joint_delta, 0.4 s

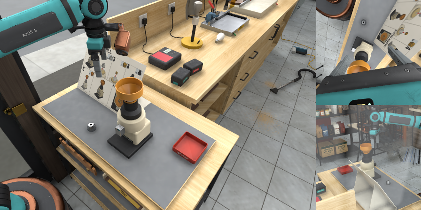R joints 31 2 75 0 103 30, 570 -304 374, 0 1 -100, 87 49 1, 110. Camera 60 -781 807, 66 30 -69, 45 -89 4

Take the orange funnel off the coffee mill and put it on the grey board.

R586563416495522434500
